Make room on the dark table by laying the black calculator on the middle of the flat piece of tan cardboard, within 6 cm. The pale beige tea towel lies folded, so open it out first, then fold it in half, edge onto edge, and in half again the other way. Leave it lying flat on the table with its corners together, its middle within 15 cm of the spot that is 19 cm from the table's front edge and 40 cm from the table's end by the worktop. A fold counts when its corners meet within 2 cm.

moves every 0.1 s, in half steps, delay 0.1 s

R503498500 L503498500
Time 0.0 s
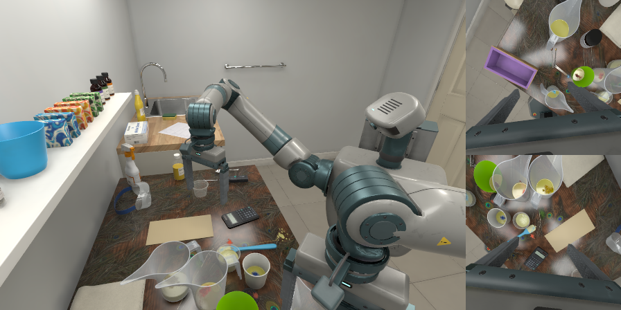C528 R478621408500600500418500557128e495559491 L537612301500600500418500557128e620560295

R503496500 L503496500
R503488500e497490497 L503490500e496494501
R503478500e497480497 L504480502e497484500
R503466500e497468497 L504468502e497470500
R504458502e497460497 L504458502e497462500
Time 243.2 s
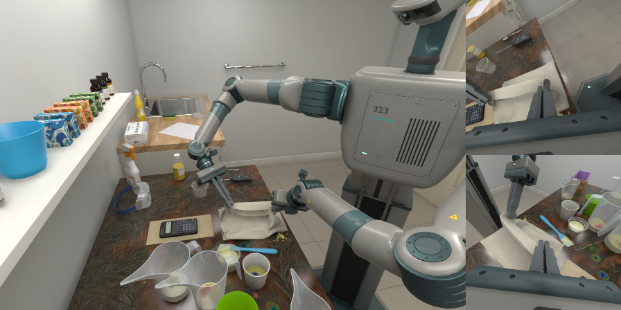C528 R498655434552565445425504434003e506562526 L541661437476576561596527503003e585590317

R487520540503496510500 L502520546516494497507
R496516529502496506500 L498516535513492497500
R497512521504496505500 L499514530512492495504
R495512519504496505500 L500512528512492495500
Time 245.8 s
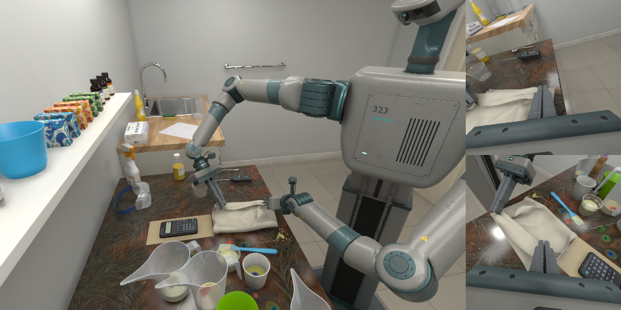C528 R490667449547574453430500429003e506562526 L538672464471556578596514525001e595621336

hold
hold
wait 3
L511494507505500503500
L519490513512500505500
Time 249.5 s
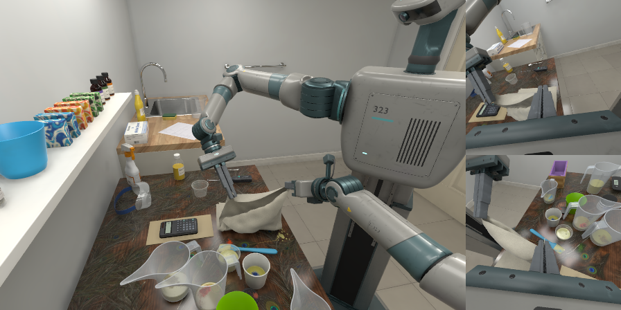C528 R501632417539575446410517459003e505550526 L549625425469550581595515527001e607592294

R516510429504508499500 L516520423
R514514430504508499500 L515524422
R514514430504508499500 L518524422
R514512433503508500500 L518524428
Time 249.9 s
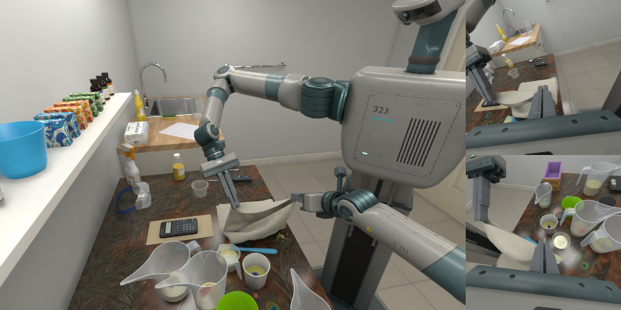C528 R503634405537576446409519464003e495550518 L551627411469550581595516527001e616584284

R513506453 L514516449
R506502476501504502500
L505502496499502498500
L503500503
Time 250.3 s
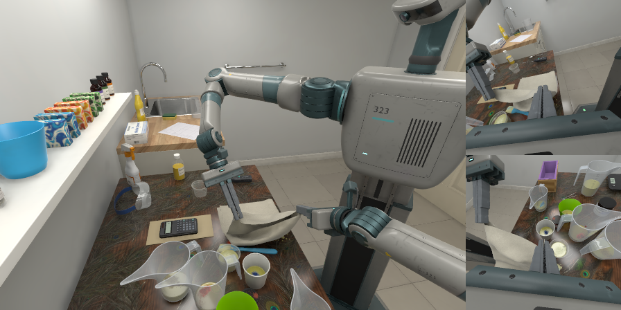C528 R505636395535577446408520467003e487551510 L553631401469549581595516527001e623580279

hold
R503498500
hold
hold
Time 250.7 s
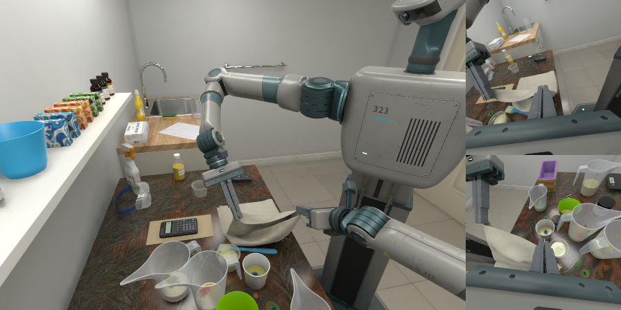C528 R504636396535577446407520468003e487551510 L553631401470550581595515526001e623580279

hold
hold
R497514505497500500500 L507516505497500500500
R491528508497498500500 L508534509496500498500
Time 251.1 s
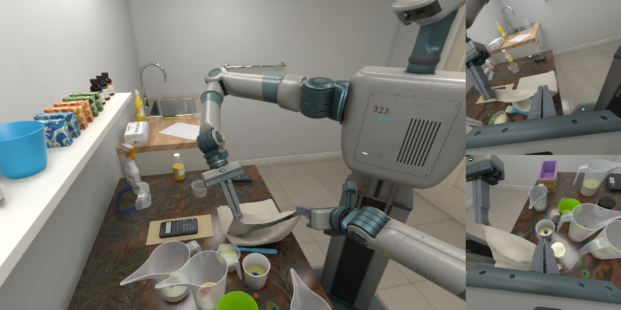C528 R504636396535577446407520468003e487551510 L553631401470550581595515526001e623580279

R487534516494496500500 L505538522495498497500
R488528526493496501500 L500528534495498497500
R487518537493496501500 L496514548
R489512546493496501500e530504530 L495504559494500500500
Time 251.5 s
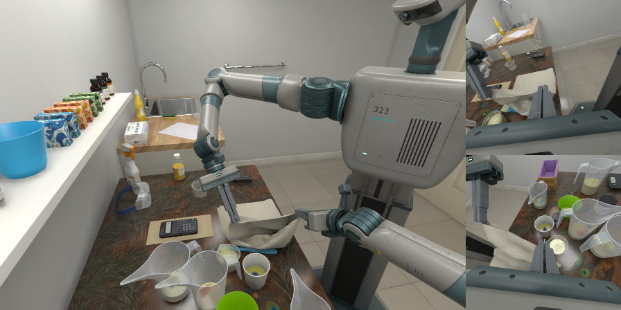C528 R502641398537575444408519465003e488551510 L554637405470553579596514526001e620583282

R490504550492494499500 L493498563
R491502552492492499500 L493494566
R490500553492490499500 L492492565497500500500
R493498550492490499500 L491492560
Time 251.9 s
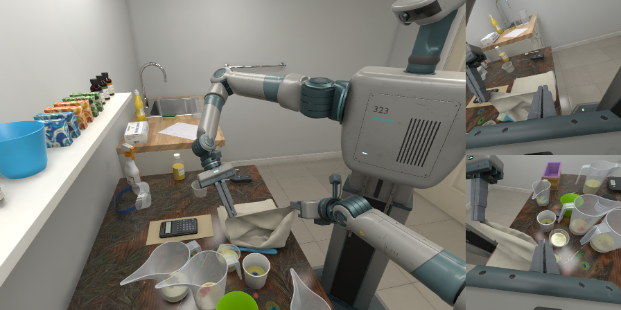C528 R500643406538572442409517461003e493552516 L552637414471555578596515525001e614590288

R494498534 L496494542
R499498517 L500496521
hold
hold
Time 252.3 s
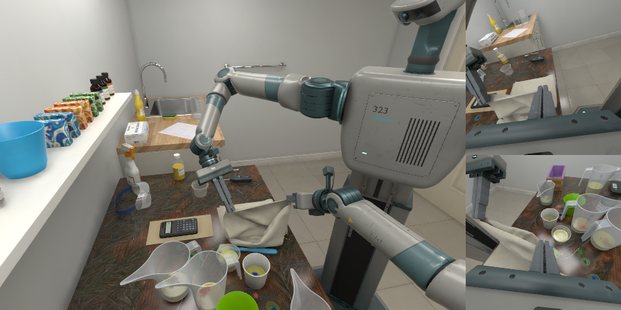C528 R499643413542570441411516457003e497552520 L550636423471556578596515525001e609594294

hold
hold
hold
hold
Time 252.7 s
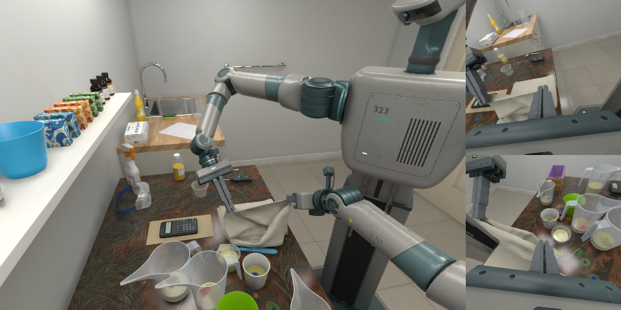C528 R499643413541570441411516457003e497552520 L550636422471556578596515525001e608594294

hold
hold
R498482520496496501500 L500492531
R495468541493492501500 L496486561503500500500
R491466560490488501500 L491486586
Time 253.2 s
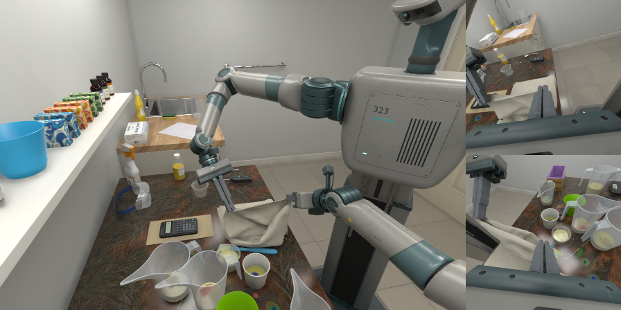C528 R498642414542569441412516456003e498552521 L550636425471555578596515525001e608595295

R490476569487486500500 L489494590504500502500
R487494571484486503500 L488506588507500502500
R487510574484486503500 L490518584508500504500
R487524571485486504500 L490530579508500504500
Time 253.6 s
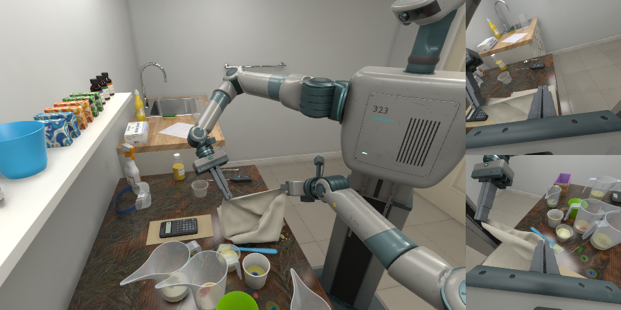C528 R496638424546565440415513449003e506553527 L548635438470553579596515526001e601603306

R487532571485488504500 L492538575507500502500
R487540568487490506500 L494548570507500502500
R487546566490492506500e518532509 L494554565
R488550563491492508500e511532504 L498558562504500502500
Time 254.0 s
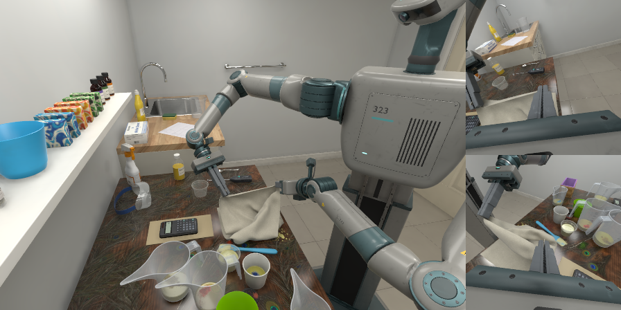C528 R494644438549560437419505442003e511556530 L545642453470549582595515526001e599612318

R488548557492492506500 L498554557504500502500
R492534541494494505500 L501540541
R495518519
hold
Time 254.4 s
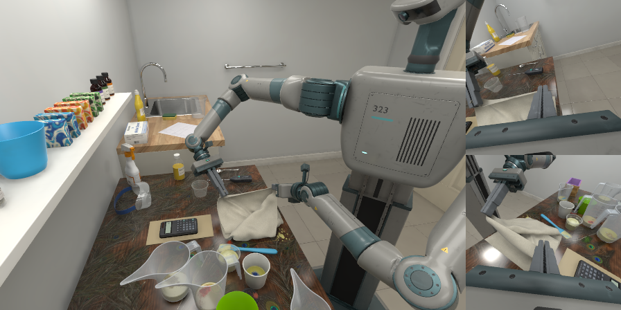C528 R492651447551558436421501438003e513561531 L544650461469547583595515527001e600620327

hold
hold
hold
hold
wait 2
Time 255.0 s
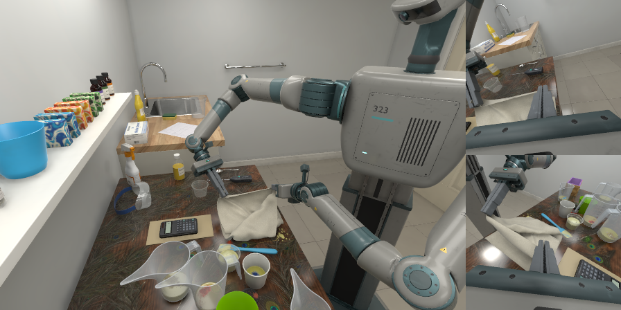C528 R492652447551558437422501438003e513562531 L544651462469547583595515527001e600621328

R499514511504498507500 L506518513504502502500
R500530521509494511500 L506536526507502502500
R502542530513492515500 L507552536508502504500
R502544530513490515500 L505552537510500502500
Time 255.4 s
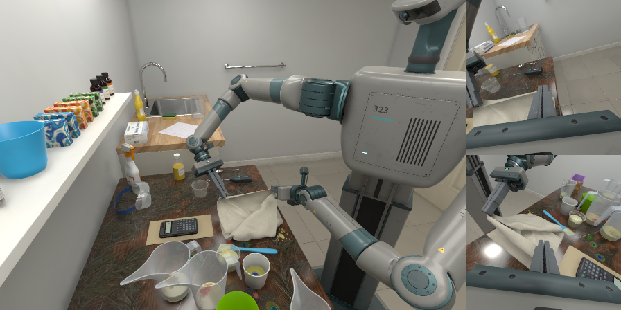C528 R492655449550562439423500436003e513561531 L544655464468545584595516527001e601622330

R502544527513490515500 L506552535
R502542524513490515500 L507550530
R501540520513490515500 L509548526
R501538517512490514500 L509544524497502500510
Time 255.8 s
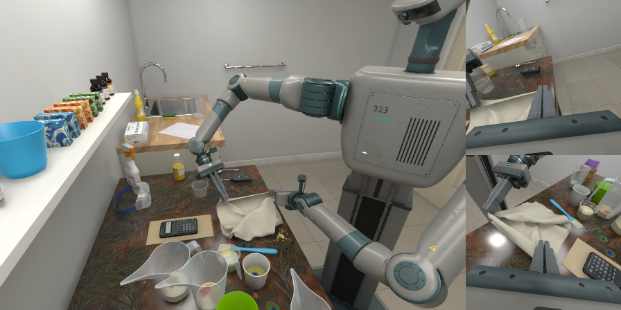C528 R493663454548570447427499432003e511560530 L544664470468541585595516528001e603627336

R500528513 L510532518497502500507
R501516510
L504504502500500500507
R501502504501500502500 L503498497500500500508
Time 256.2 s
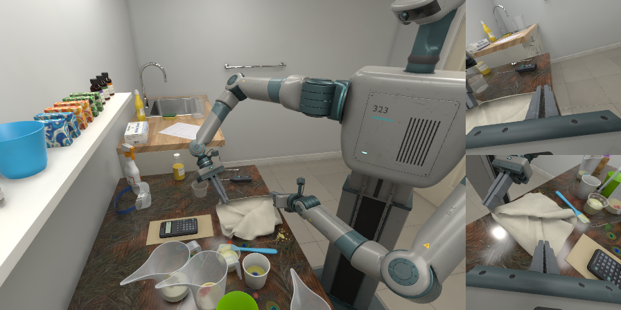C528 R493668456547574452429499429003e509560529 L545669473468542585595516527007e603629339

R500504503 L504486492
R497504503 L502474487501500502500
R494506502 L503462482
R491506502 L505458478
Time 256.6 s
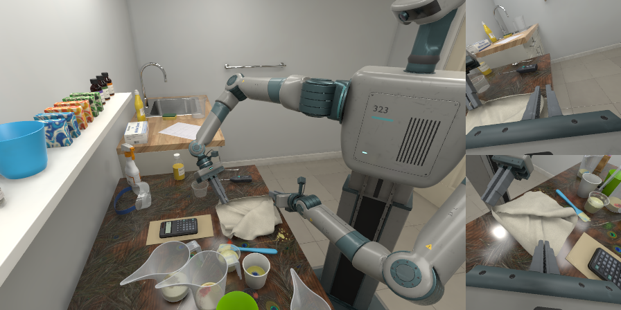C528 R492669457547574452429499430003e509560528 L545666471468542585595516528015e603629338

R488508502503498503500 L508454469499500498500
R487508500 L510456463496500498500
R486510502505498503500 L511454457493500498500
R486510502505500503500 L509454458493500498500
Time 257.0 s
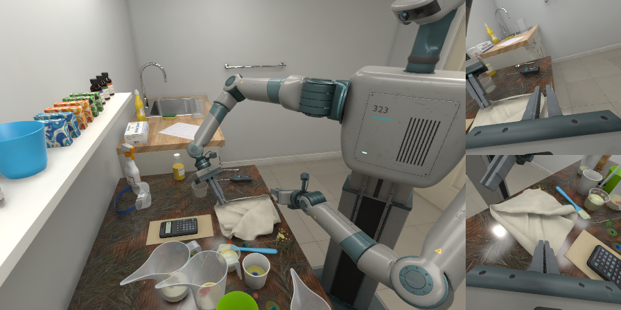C528 R490671457546575453430499429003e507561527 L546659466468543585595516528015e604626333

R490508503 L507466471
hold
hold
hold
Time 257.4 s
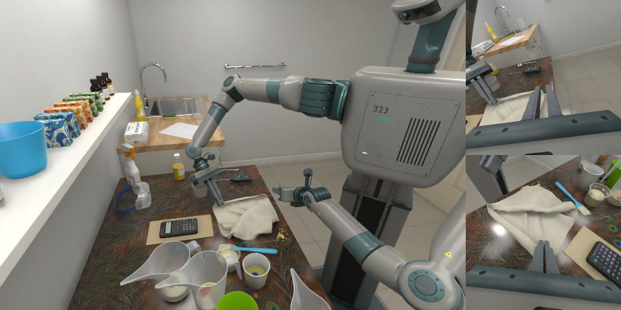C528 R488672457545577455429500429003e505561526 L547654461469546583595515527015e603623327

L503498500
hold
R503494497 L500498497500498500497
R505478490497502497500 L478490474495490497500
R509458482496504495500 L452482446489478491497
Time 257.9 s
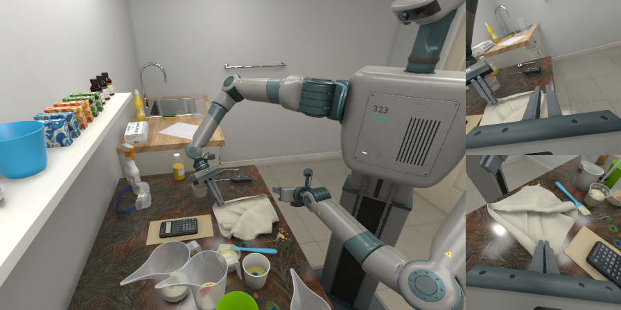C528 R488672457545577455429500429003e505561526 L547654461469545583595515527012e603623327

R512444474495506494500 L431478422484468487500
R511440470494506492500 L422482414483464486500
R513446466494508492500 L417492413486462486500
R513454463494508492500 L412500414487462485493
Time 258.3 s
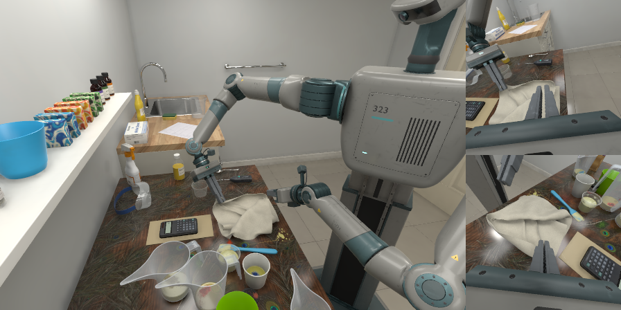C528 R489665453546574452427500431003e507559528 L537651450460554574591512541007e604622325

R513462460495510494500 L412508417490460485500
R513466460496510493500 L412512420488460486500
R512474458496510493500 L414520423488460486500
R515482456496510493500 L417528426489460483500
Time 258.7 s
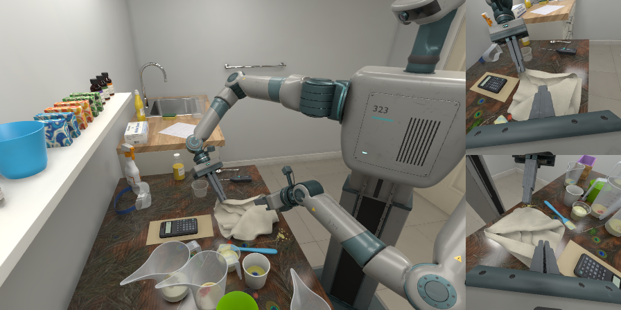C528 R491658447546571447424501435003e509558529 L523652437451561562582508557000e603621325

R513492453495510494500 L421536431489460481500
R513496453495510494500 L426540437489462481500
R510498465 L447530456491474486500
L475516477495486494500
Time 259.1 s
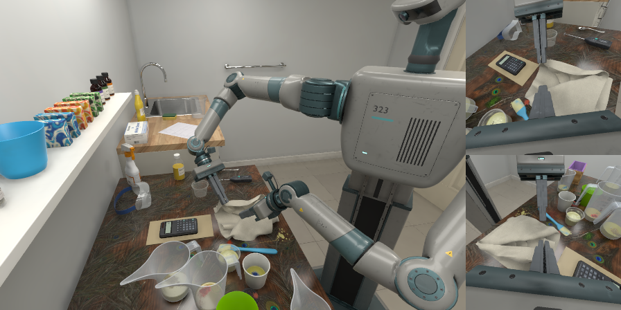C528 R493656439546568443420504440003e507558528 L506658423445572543565503576000e599621330

hold
hold
hold
L501498502
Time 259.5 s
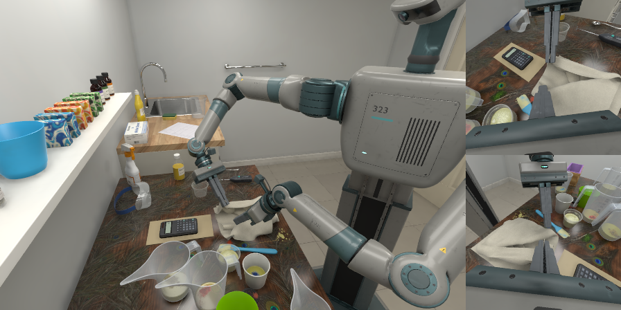C528 R493656436546567442419504441003e506559527 L503660420445574538560503580000e598620332

hold
hold
R505468496504504499500 L528484484
R506438492507508499500 L555472469e524498454
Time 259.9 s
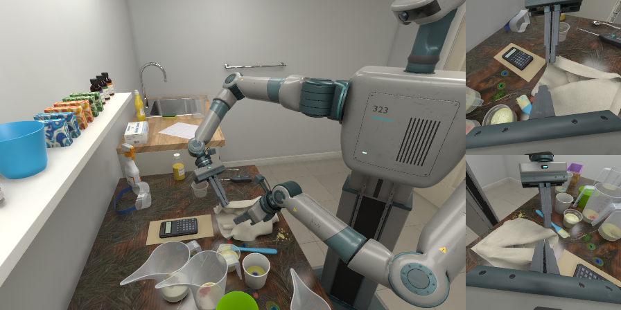C528 R493656436546567442419504441003e506559527 L503660420445574538560503580000e598620332

R510416487509510498500 L578460453
R513414478510510497500 L585458449
R514426464510510497500 L588454449
R514440452510512497500 L587452451
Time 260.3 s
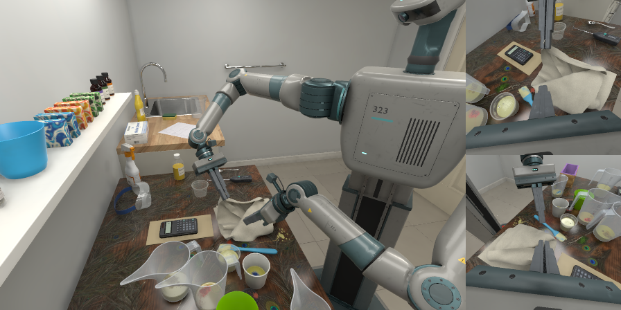C528 R494646435544569442417507445003e510554530 L511656414445574538560504580000e604621323

R515462437509512498500 L576456454
R516480432509512498500 L563464463
R518500428509510498500 L543476477
R517516431509510498500 L525486487
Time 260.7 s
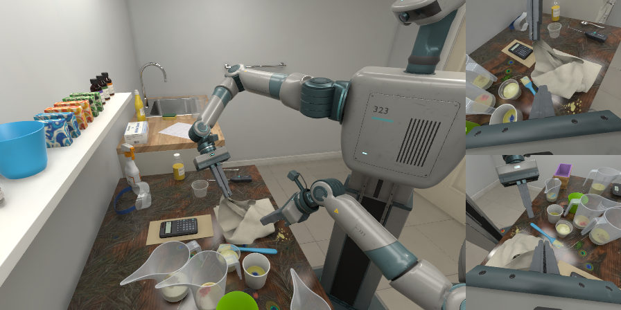C528 R496637424541572444413512452003e507550528 L527648405444574538560504580000e612620312

R514528436506508498500 L513492494
R510536447
R504536471498500501500 L501498502
R499530496494496502500 L495502507
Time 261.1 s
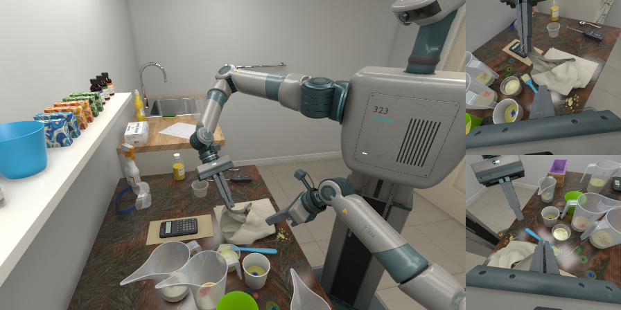C528 R498641413539574446411515457003e497550520 L530646403445574538560504580000e613619310

R493520526488490502500 L486508512
R489514552484486500500e526518522 L474516516
R486514564483482499500 L457524523
R484520565484480500500 L444530529
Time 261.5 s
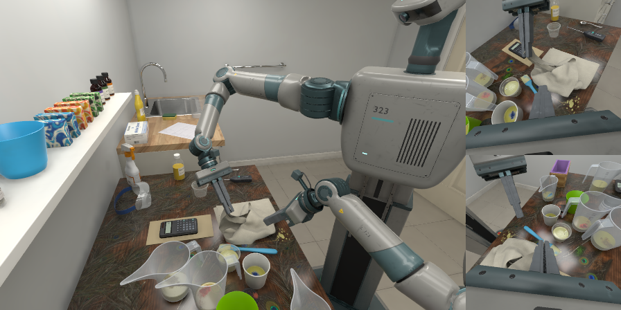C528 R497646415542571444413512452003e497552520 L527647404445574538560503580000e612619312

R486526564484478500500 L432536534
R486528558486480502500 L431538532
R492520543490486501500 L450526524
L476512512
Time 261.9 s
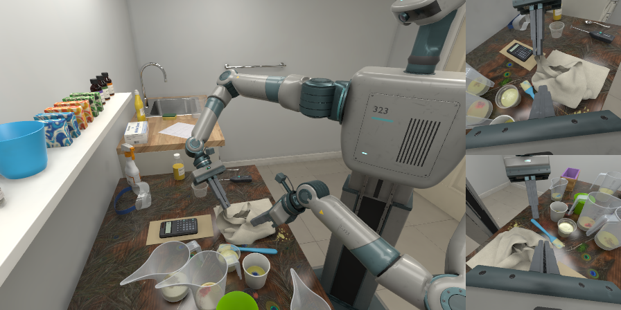C528 R494650426549565442420507440003e500555522 L516653410445574538560503580000e606620320

hold
hold
hold
hold
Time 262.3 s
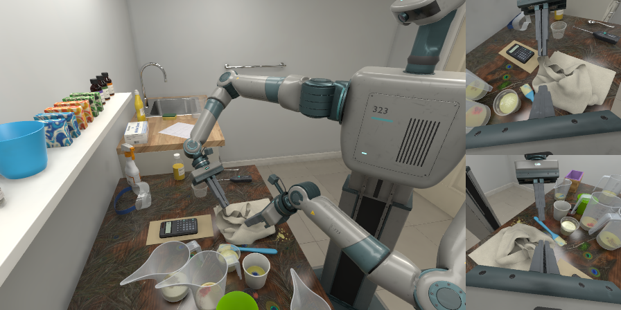C528 R494651429550564442422506438003e500556522 L513655411445574538560503580000e604620322

hold
R503498500498498501500
hold
L505496506500502503512e497494497
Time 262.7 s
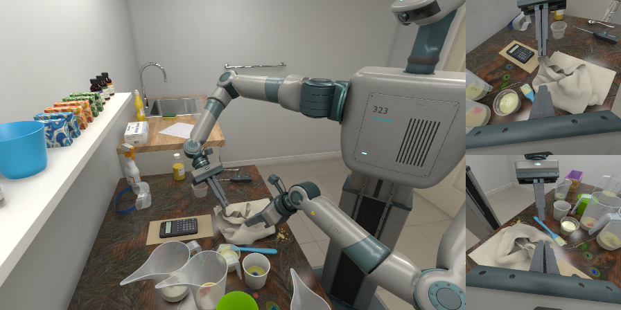C528 R493651429551564442422505438003e500556522 L512655411445574538560503580000e604620322

L507494523503512510500
L511490541508524519524
R501498502 L513488552511530525500
L515486555511532525512
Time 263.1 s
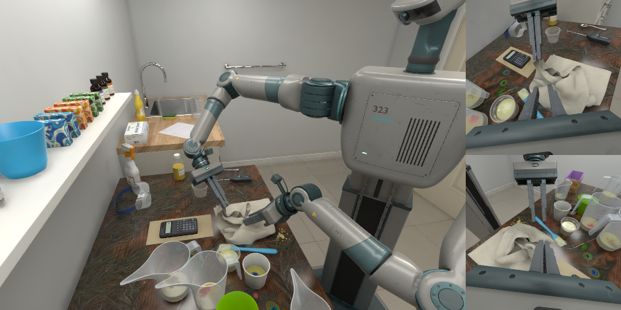C528 R494651429551564442422505437003e500556522 L513654416444569545566506575024e605620321

L515486558511534525500
L516486560512534524513
L517490561513534525500
L517494564513532525503
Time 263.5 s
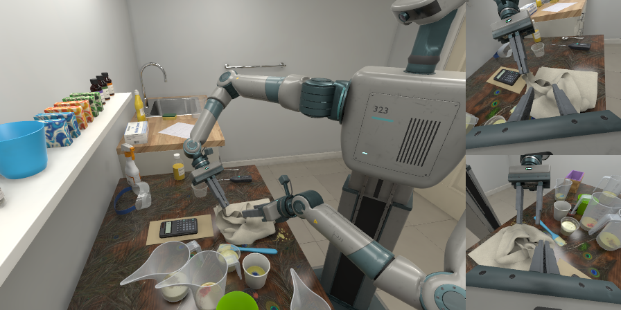C528 R493651429551564442422505437003e500556522 L515652426445558560578512561049e606621320

L518506571512528524500
L519518581511524519500
L518532592513522515500
L516540594512518514500
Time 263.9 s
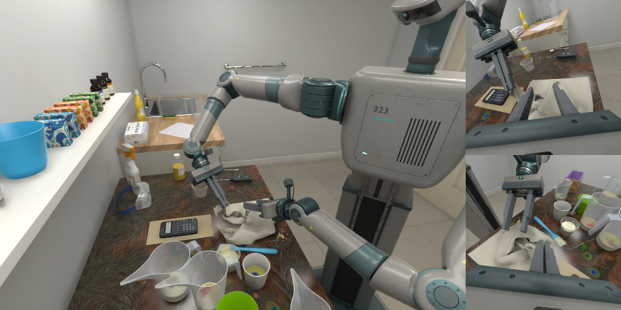C528 R493651429551564443422505437003e500556522 L518654438449546573586519548052e605621321

L513546583510514512500
L508546569506510508500
L503542553
L497540539498504501500
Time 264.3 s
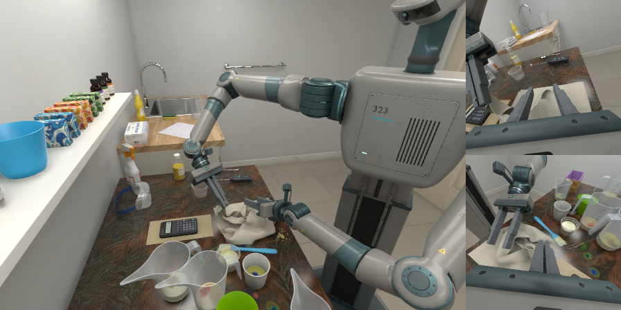C528 R493651429551564442422505437003e500556522 L520662453453538579588522542052e601623330

L496538529496502498500
L495532522
L498520513
hold
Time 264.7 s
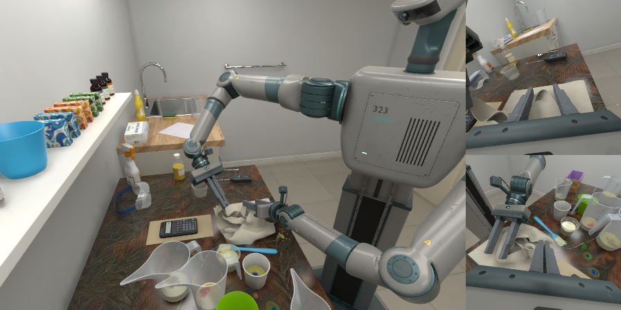C528 R493651429551564442422505437003e500556522 L518669458454540579589522540052e598623336

hold
L503498500497498500487
hold
hold
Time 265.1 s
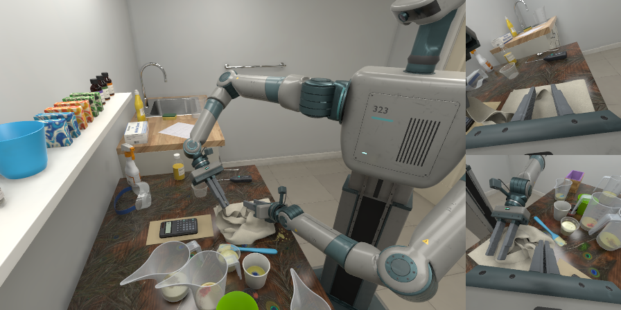C528 R493651429551564442422505437003e500556522 L518670458454540579589522541039e597623337

L503498500500500500500
hold
L503498500500500500487
hold
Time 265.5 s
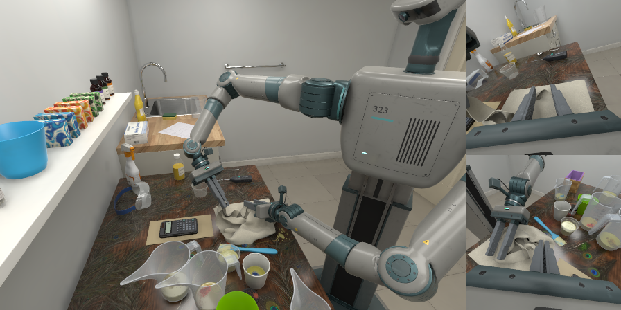C528 R493651429551564442422505437003e500556522 L518670458454541579589522541026e598624337

L503498500500500500487
hold
L503498500501500502487
hold
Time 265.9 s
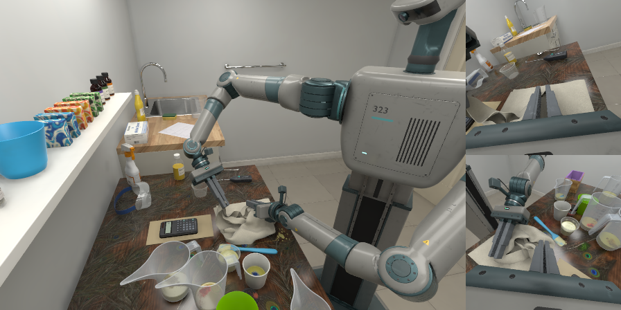C528 R493651429551564442422505437003e500556522 L518670458454541579589522541013e598624337

hold
hold
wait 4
L506484492502498490513
L511470483506494482527
